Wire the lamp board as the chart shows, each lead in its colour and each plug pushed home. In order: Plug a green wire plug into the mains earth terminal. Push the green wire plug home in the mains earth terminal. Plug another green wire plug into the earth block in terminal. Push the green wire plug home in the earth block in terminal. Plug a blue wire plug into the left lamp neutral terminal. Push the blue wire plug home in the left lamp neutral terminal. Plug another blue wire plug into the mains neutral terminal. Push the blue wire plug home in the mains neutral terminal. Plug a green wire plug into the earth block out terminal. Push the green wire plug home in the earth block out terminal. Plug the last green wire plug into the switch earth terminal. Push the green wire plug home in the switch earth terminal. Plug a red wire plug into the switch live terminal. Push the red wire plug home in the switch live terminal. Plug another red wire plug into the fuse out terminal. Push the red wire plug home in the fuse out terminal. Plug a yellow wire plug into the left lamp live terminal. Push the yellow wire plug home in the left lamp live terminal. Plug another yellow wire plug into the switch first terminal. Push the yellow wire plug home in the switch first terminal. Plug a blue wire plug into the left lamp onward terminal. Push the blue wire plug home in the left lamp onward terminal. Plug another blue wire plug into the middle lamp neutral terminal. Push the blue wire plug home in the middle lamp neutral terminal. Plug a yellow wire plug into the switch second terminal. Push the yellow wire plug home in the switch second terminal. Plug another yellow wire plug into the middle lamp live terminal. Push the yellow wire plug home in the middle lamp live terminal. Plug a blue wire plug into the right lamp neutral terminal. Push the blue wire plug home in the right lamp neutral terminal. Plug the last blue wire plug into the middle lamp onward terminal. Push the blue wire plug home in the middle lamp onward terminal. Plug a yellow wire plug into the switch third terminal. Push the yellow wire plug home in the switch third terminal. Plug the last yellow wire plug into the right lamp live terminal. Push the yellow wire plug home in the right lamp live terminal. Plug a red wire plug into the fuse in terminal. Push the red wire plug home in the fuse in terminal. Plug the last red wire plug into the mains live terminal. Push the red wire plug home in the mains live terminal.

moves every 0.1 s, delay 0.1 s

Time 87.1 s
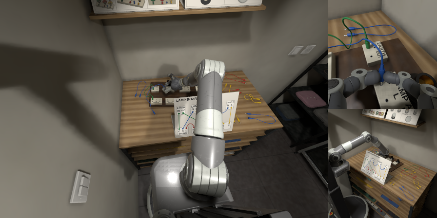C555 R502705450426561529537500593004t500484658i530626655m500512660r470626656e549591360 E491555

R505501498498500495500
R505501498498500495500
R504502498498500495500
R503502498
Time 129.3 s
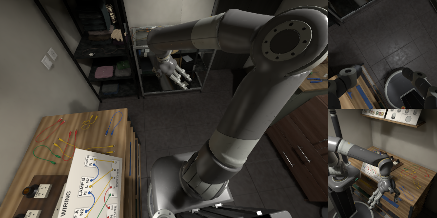C555 R506633397513595528589500455082t500447676i530625657m500552678r470625657e559534309 E491555

B503500551
R499499500 B503500556
B503500561
B504500566
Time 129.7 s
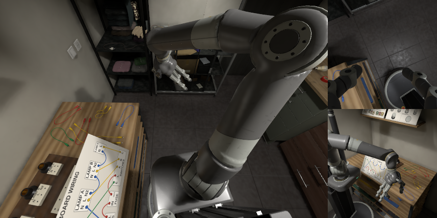C555 R506633397514595528589500455082t500447676i530625657m500552678r470625657e559534308 E491555

B504500570
B504500573
B504500576
B505500578
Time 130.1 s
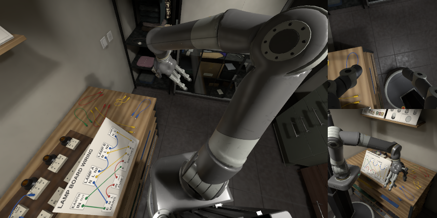C555 R506633397514595528589500455082t500447676i530625657m500552678r470625657e557534309 E491555

B505500580
B505500582
B504501583
R499500499 B504501584
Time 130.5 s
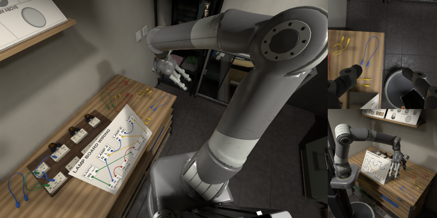C555 R506633397514595528589500455082t500447676i530625657m500552678r470625657e559534308 E491555

B505501584
R500500500 B505501582
B505500581
B505500579
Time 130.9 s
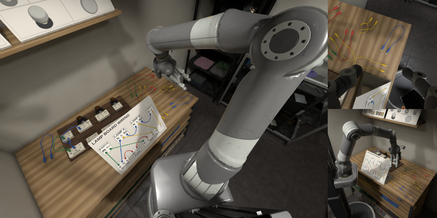C555 R506633397514595528589500455082t500447676i530625657m500552678r470625657e557534309 E491555

B504500578
B504500575
B504500572
B504500567
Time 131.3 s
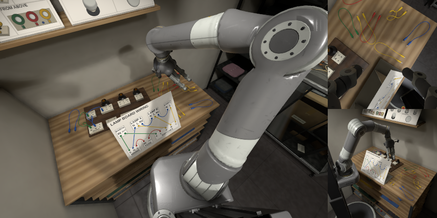C555 R506633397514595528589500455082t500447676i530625657m500552678r470625657e559534309 E491555

B504500563
R501500500 B504500559
B503500555
B502500549
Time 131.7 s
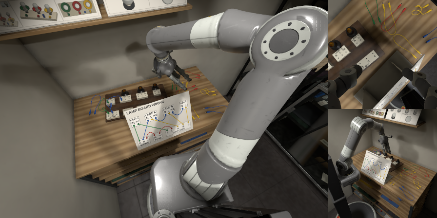C555 R506633397514595528589500455082t500447676i530625657m500552678r470625657e559534309 E491555

B502500543
B502500537
B502500531
R501500500 B502500525
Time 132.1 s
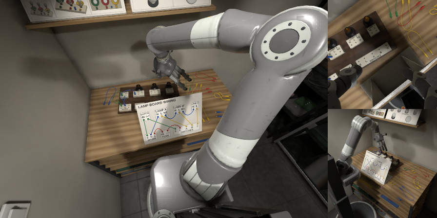C555 R506633397514595528589500455082t500447676i530625657m500552678r470625657e558534309 E491555

B501500519
B501500512
R501500500
hold
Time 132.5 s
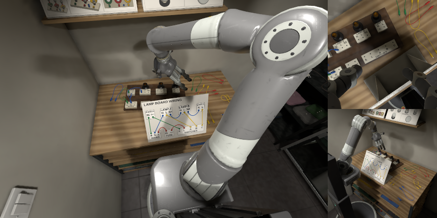C555 R506633397514595528589500455082t500447676i530625657m500552678r470625657e559534309 E491555

hold
hold
hold
R503504510t500503500m500498500
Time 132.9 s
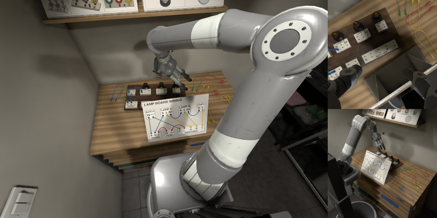C555 R506633397514595528589500455082t500447676i530625657m500552678r470625657e559534308 E491555

R506509521499499500500t500510492m500489491
R509516531498499500500t500512488m500488489
R513520538498499500500t500512486m500487485
R518522542498498500500t500512487m500489488
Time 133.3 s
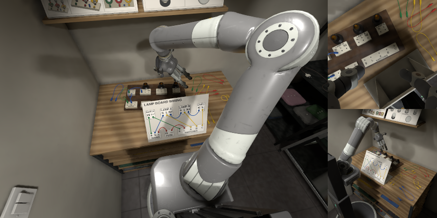C555 R509638407514596526590499456060t500457668i530625657m500540669r470625657e562542321 E491555

R523524544497497500500m500489493
R528526543497497500500t500506495m500490497
R531527540498498500500t500503499m500488500e514534528
R536526535498498500500t500503501m500495500e516534524
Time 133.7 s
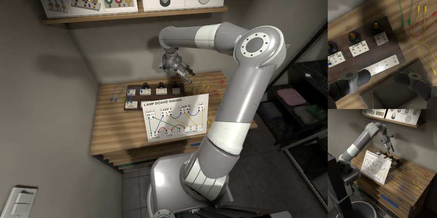C555 R518647424513597521591497460038t500467657i530625657m500529660r470625657e565553333 E491555

R540526532497497499500t500505502m500495500
R542526529497497499500t500507501
R542525527497497500500t500505500
R543525525497498499500t500504500m500498500
